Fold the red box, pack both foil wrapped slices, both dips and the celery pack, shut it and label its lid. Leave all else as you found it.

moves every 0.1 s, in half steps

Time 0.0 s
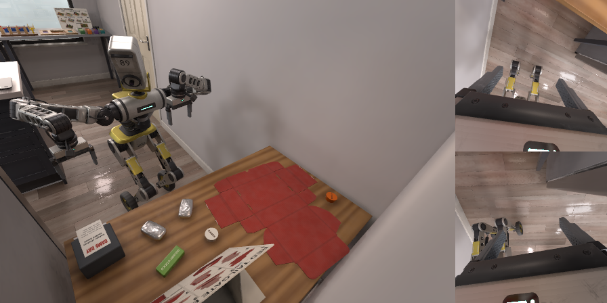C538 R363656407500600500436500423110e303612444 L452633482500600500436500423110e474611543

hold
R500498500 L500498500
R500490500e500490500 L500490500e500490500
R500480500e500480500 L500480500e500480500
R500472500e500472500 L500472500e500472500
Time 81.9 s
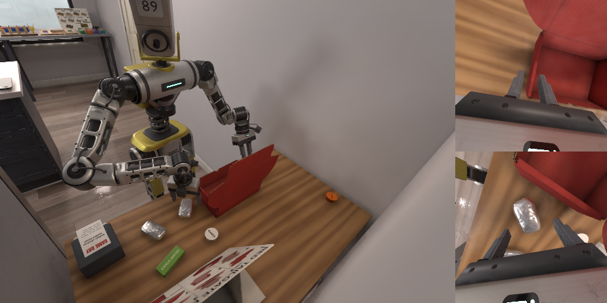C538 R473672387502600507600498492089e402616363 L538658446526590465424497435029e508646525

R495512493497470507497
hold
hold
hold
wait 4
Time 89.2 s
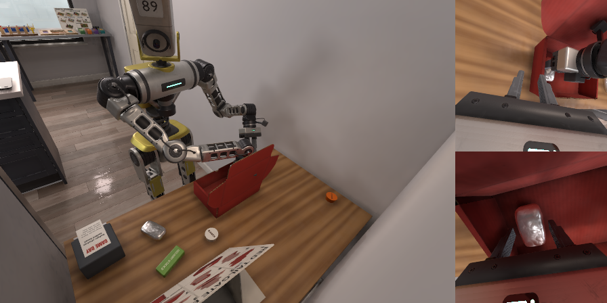C538 R530680427501600499424500435068e461623407 L544657455516581443422475443029e501643542

R498390500e509470472
R493398495500500500503e507476474
R468432471502496498500e479498453
R441470444503492495503e446520431
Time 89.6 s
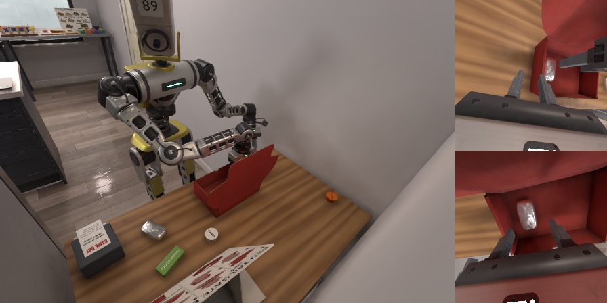C538 R525662423503600500426502433075e460619398 L544658455515581443422475443029e501643542

R424490433501490496500e427526424
R419496436502488498503e421520427
R417498438502488498500e418502422
R415500438500488498503e413496427
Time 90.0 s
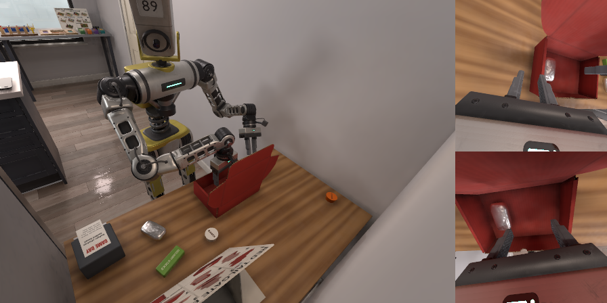C538 R508660409506600501432505427081e443623381 L544658455515581443422475443029e501643542

R413500439500490498500e409498439
R412502443500490498500
R412506443500488500500
R414510443500488500505
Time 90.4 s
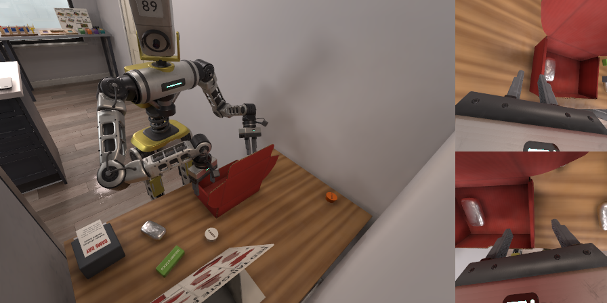C538 R488661396508600501438506421086e422622370 L544658455516581443422475443029e501643542

R415512445500490500500
R415512445498490500500
R414514443498490500500
R416516442496488501500
